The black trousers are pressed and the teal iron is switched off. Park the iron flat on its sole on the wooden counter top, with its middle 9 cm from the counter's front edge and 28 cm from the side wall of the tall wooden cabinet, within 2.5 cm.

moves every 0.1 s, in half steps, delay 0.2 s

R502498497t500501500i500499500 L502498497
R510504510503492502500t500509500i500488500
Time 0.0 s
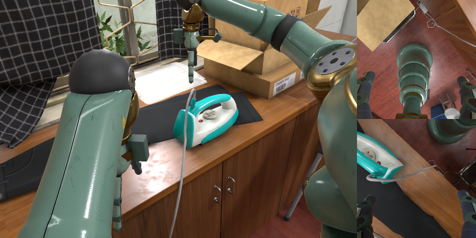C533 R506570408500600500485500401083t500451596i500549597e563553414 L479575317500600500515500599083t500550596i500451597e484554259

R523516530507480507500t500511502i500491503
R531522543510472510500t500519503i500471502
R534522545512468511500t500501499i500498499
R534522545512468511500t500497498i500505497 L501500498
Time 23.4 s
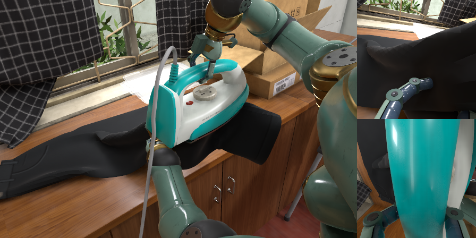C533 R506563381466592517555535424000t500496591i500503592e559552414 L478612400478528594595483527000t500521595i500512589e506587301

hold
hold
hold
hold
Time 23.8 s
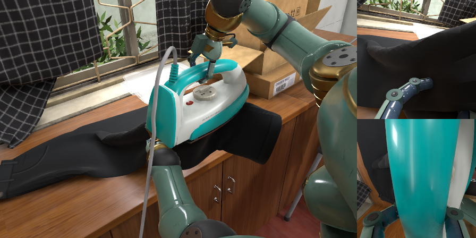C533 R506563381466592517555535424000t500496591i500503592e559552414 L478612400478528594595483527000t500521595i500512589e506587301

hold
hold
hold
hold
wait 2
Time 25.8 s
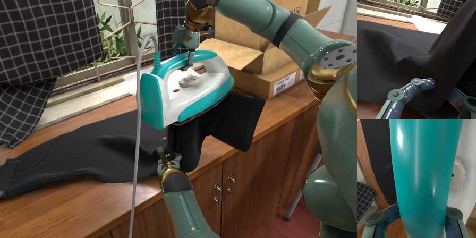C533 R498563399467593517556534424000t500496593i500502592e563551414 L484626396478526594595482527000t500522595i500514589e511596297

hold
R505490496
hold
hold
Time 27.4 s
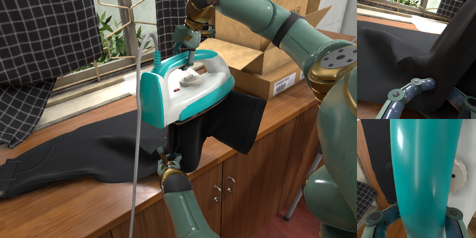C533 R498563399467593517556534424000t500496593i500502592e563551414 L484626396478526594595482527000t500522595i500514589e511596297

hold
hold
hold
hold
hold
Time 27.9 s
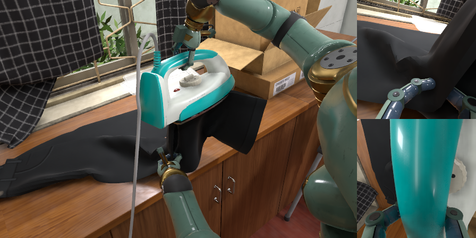C533 R498563399467593517556534424000t500496593i500502592e563551414 L484626396478526594595482527000t500522595i500514589e511596297

hold
hold
hold
hold
hold
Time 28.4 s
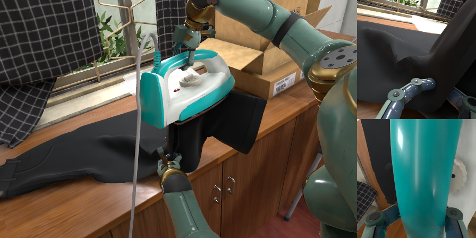C533 R498563399467593517556534424000t500496593i500502592e563551414 L484626396478526594595482527000t500522595i500514589e511596297

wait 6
R508500520500498500500 L501498496
R513512545498496499500t500522482i500469467 L495496497
R514522561498494499500 L494492498
R515528566500494500500 L492492497
R524538560500494500500 L493492495
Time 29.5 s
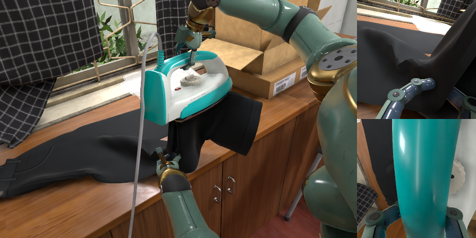C533 R499566406467593516557533425000t500496593i500502592e569549414 L483626396478527594595482527000t500522595i500513589e511595298

R531546550500494500500 L493490495
R538552540500496500500 L495492497
R539556534498496499500 L495492497
R542558531498496499500 L498494496
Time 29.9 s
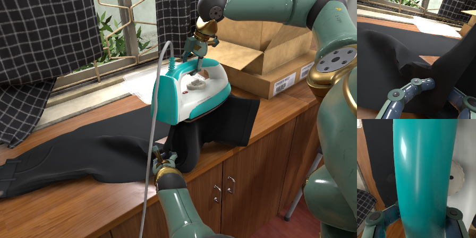C533 R504577419465593515561534428000t500496593i500502592e581542411 L480625396478527594595482527000t500522595i500513589e509592299

R541556528501496498500
R536548525501496498500
R531542522
R529538518498498499500
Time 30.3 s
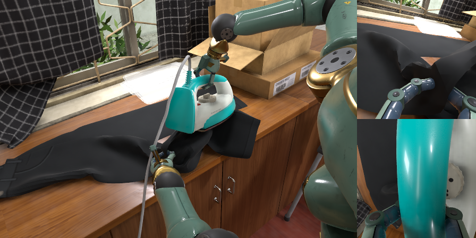C533 R512591426465593514563534430000t500496593i500502591e588538408 L479625397478527594595482527000t500522595i500513589e508591300

R530536516
R534532518
R534528521500500500500
R534520521
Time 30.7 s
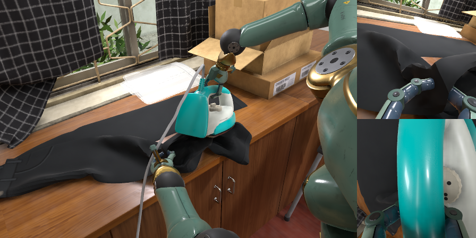C533 R518601431465593513564534431000t500496593i500501591e590537407 L479625397478527594595482527000t500522595i500514589e509591300

R536510522
R537502523 L501496491
R539498524
R539496524
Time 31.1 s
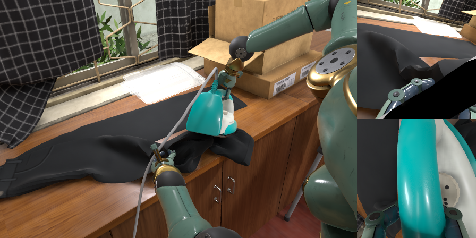C533 R525606436464593513565534432000t500496593i500501591e591537407 L480625397478527594595483527000t500523596i500514589e509591300

R539498524t500523481
R529500518t500523480i500470469
R499492497500500500500 L502498497500500500500i500520469
hold
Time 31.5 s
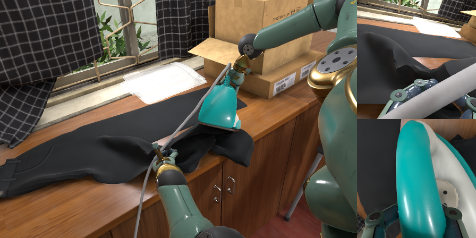C533 R531606440464592513565535432000t500496593i500501591e594537405 L481624398478527594595483527000t500526595i500517587e509591301

hold
Ri500470468
hold
hold
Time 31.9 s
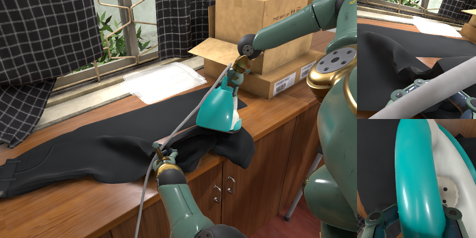C533 R530606440464592513564535432000t500496593i500501591e594536405 L481625398478527594595483527000t500526595i500517588e510591301

hold
hold
hold
hold
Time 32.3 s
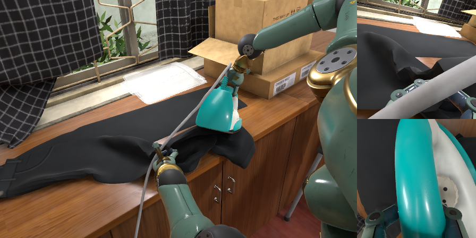C533 R530606440464592513564535432000t500496593i500501591e594536405 L481625398478527594595483527000t500526595i500517588e510591301

hold
hold
hold
hold
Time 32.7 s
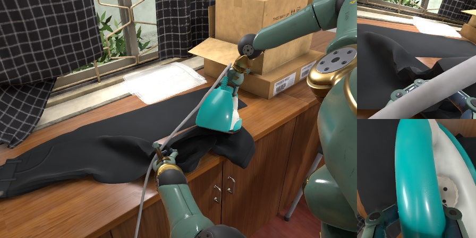C533 R530606440464592513564535432000t500496593i500501591e594536405 L481624398478527594595483527000t500526595i500517588e510591301

R498470479498502499500
R491448460
R487434448498504499500
R485428441498506499500
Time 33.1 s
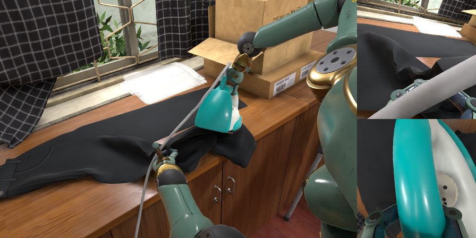C533 R529602436464592514564535431000t500496593i500501591e596534404 L481625398478527594595483527000t500525595i500516588e510591301

R483426437498506499500 Li500521469
R480428438498504499500
R479430439498504499500
R477432438498504499500 L505494496
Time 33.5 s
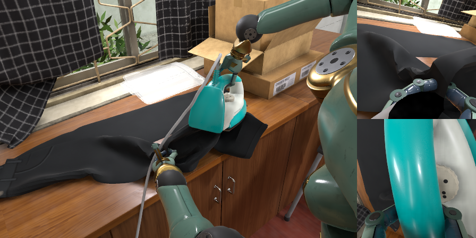C533 R525587423465592515561535429000t500496593i500501591e598528400 L480624398478527594595483527000t500524595i500516588e509591301

R475432437498504499500 L505488496
R474436436497504501500 L505484493
R472442432497504501500 L506482492
R468446430500504500500 L506480492
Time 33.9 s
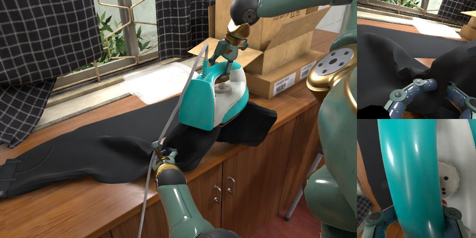C533 R519575412466593515559534427000t500496593i500501591e597526399 L481623397478526594595483527000t500524595i500516588e509591300

R465450430500504500500 L503480492
R464454429498504499500 L503480492
R468458434 L505480493
R472464445499502502500 L505482493
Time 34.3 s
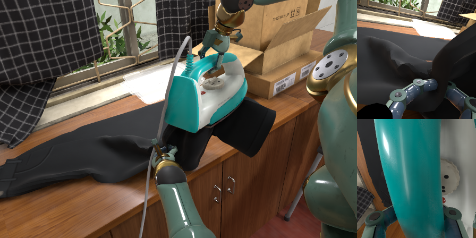C533 R512565397466593517556534425000t500496593i500501591e590525403 L481620396478526594595483527000t500524595i500516588e508593297

R485476468499502502500 L503488495
R497486486
hold
R504492498
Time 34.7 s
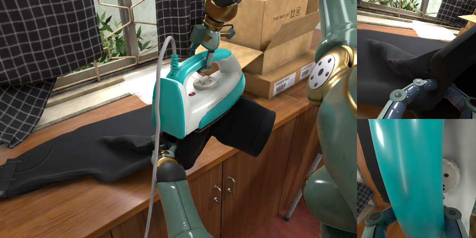C533 R506560388467593517555533423000t500496593i500501591e579523406 L481617396478527594595483527000t500524595i500516588e508594295

hold
hold
hold
Ri500470467
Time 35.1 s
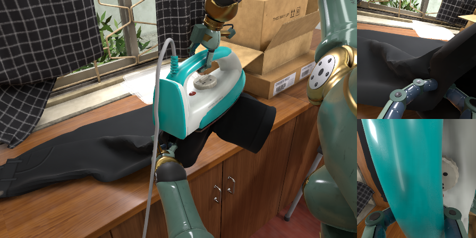C533 R506560388466593517555534423000t500496593i500501591e579523405 L481617396478527594595483527000t500524595i500516588e508594295

hold
hold
hold
hold
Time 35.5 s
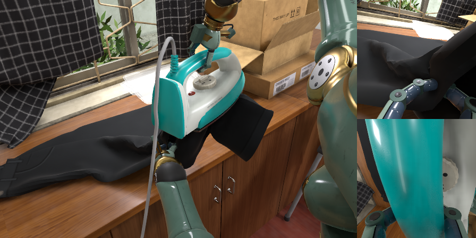C533 R506560388466593517555534423000t500496593i500501591e579523405 L481617396478527594595483527000t500524595i500516588e508594295

hold
hold
hold
hold
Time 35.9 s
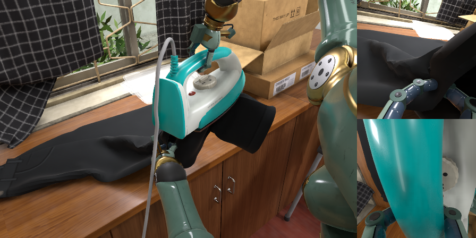C533 R506560388466593517555534423000t500496593i500501591e579523405 L481617396478527594595483527000t500524595i500516588e508594295

hold
hold
hold
hold
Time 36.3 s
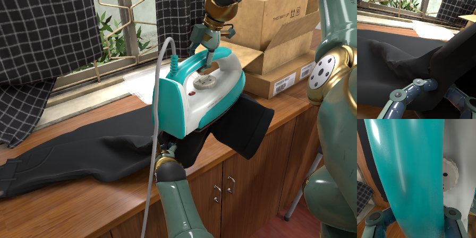C533 R506560388466593517555534423000t500496593i500501591e579523405 L481617396478527594595483527000t500524595i500516588e508594295

hold
hold
hold
hold
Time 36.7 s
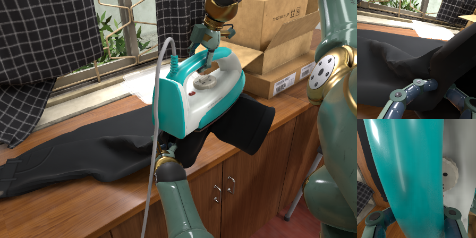C533 R506560388466593517555534423000t500496593i500501591e579523405 L481617396478527594595483527000t500524595i500516588e508594295

hold
hold
hold
hold
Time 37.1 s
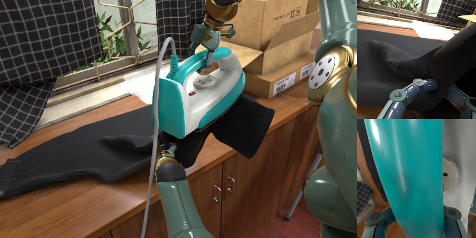C533 R506560388466593517555534423000t500496593i500501591e579523405 L481617396478527594595483527000t500524595i500516588e508594295

hold
hold
hold
hold
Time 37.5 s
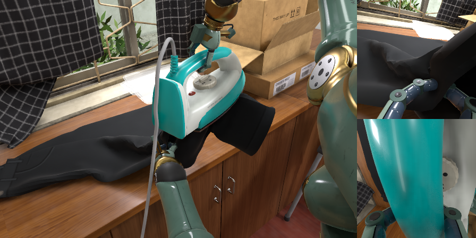C533 R506560388466593517555534423000t500496593i500501591e579523405 L481617396478527594595483527000t500524595i500516588e508594295

hold
Rt500523481
hold
hold
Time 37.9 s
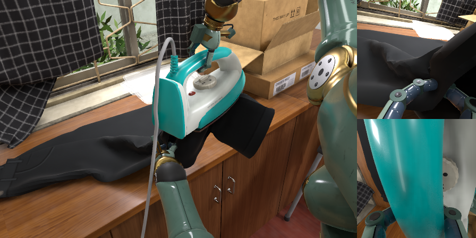C533 R506560388466593517555534423000t500496593i500501591e579523405 L481617396478527594595483527000t500524595i500516588e508594295

hold
hold
hold
hold
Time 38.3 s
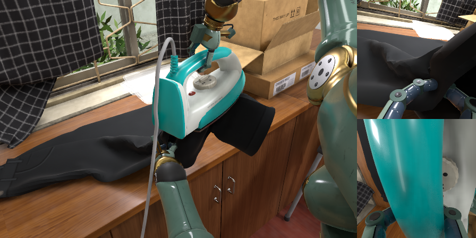C533 R506560388466593517555534423000t500496593i500501591e579523405 L481617396478527594595483527000t500524595i500516588e508594295

hold
hold
hold
hold
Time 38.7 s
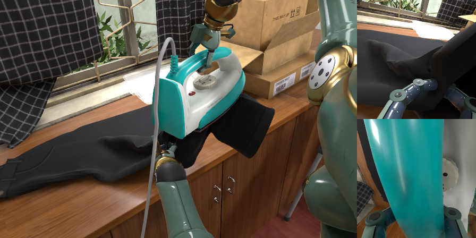C533 R506560388466593517555534423000t500496593i500501591e579523405 L481617396478527594595483527000t500524595i500516588e508594295

hold
hold
hold
hold
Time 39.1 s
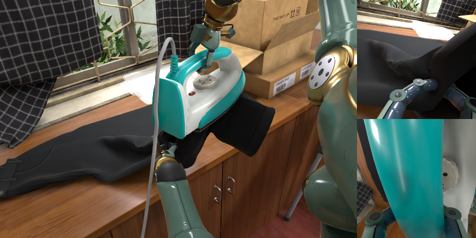C533 R506560388466593517555534423000t500496593i500501591e579523405 L481617396478527594595483527000t500524595i500516588e508594295

L503508495
L503520492
L501524491
L500522493
L502518494
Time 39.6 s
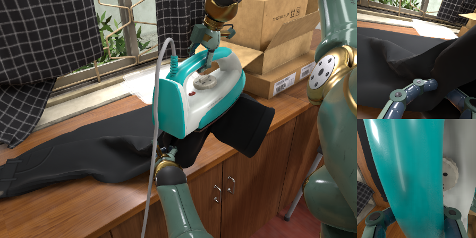C533 R506560388466593517555534423000t500496593i500501591e579523405 L481620395478526594595483527000t500524595i500516588e508594295

Rt500523480 L500516493
L500516493
Rt500524479i500470468 L500516493
hold
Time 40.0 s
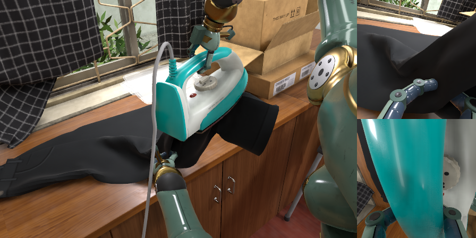C533 R506561388467593517555533423000t500496593i500501591e579523406 L481624395479526594595483526000t500524595i500516588e508594296

hold
hold
hold
hold
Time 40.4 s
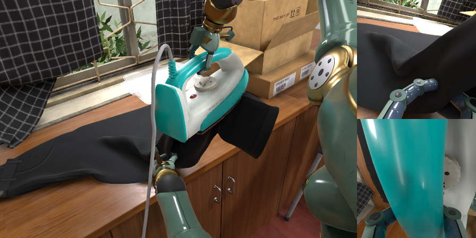C533 R506561388467593516555533423000t500496593i500501592e578523406 L481625395479526594595482526000t500524595i500516588e508593296

hold
L500512493
L501518491
L500520490
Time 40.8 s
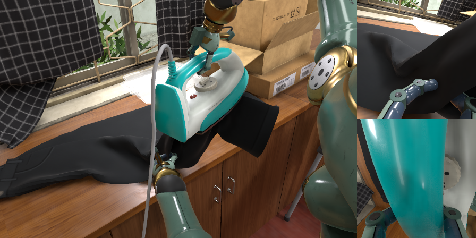C533 R506561388467593516555533423000t500496593i500501592e578523406 L481625395479526594595482526000t500524595i500516588e508593297

L498522492
hold
Li500520470
hold
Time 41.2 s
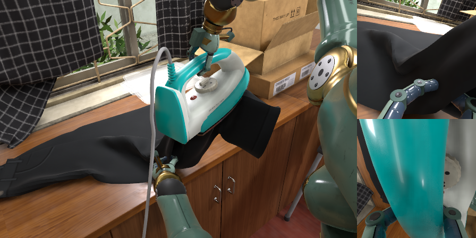C533 R506562388467593516555533423000t500496593i500501592e578523406 L481627394479525594595482526000t500525595i500517587e509593297

hold
hold
hold
hold
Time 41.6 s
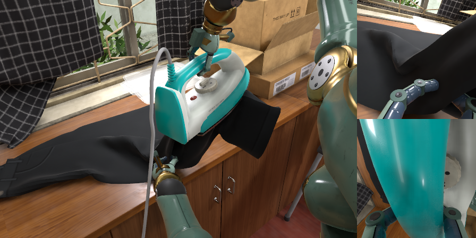C533 R506562388467593516555533423000t500496593i500501592e578523406 L481627394479525594595482526000t500525595i500517587e508593297

L500518490
L500522490
L498520492
R504492498500500500500 L502494497500500500500i500520471
L503492495
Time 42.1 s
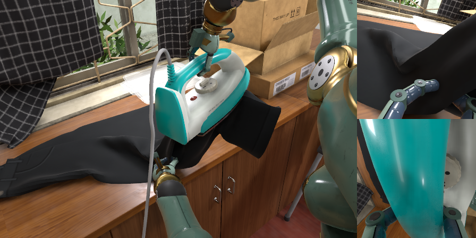C533 R506562388467593516555533423000t500496593i500501592e578523406 L481628394479525595595481526000t500526595i500517587e509593298

hold
Ri500469467
hold
R503486495
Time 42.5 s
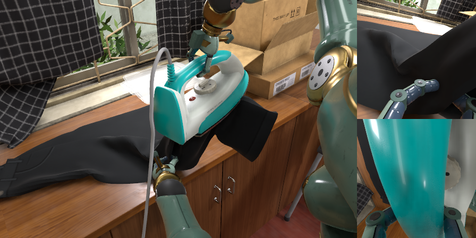C533 R506563388467593517555533423000t500496593i500501592e578523406 L481627394480525595595481525000t500525595i500517587e508593297

hold
hold
hold
hold
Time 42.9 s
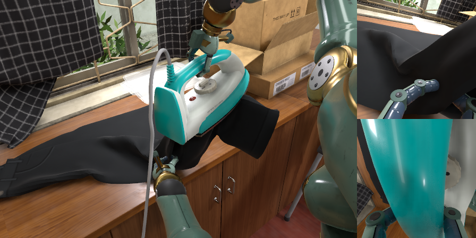C533 R506563388467593517555533423000t500496593i500501592e578523406 L481627394480525595595481525000t500525595i500517587e508593297

hold
hold
hold
hold
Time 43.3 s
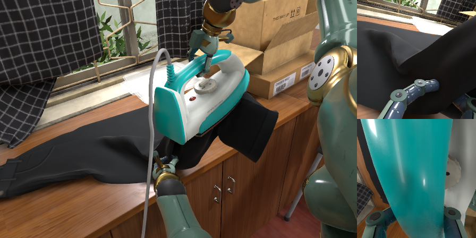C533 R506563388467593517555533423000t500496593i500501592e578523406 L481627394480525595595481525000t500525595i500517587e508593297

hold
hold
hold
hold
